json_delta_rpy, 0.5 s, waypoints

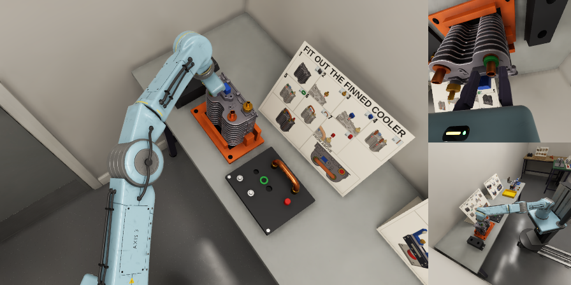R 799 52 213, 20 -17 -96, 63 78 0, 36. Base. Camera 233 -139 1081, 40 12 -91, 30 -95 0

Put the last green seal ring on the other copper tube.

{"arm": {"position": {"x": -47.1, "y": -78.9, "z": 33.8}, "rotation": {"roll": 3.4, "pitch": 3.9, "yaw": -0.2}, "grip": 0.55}}
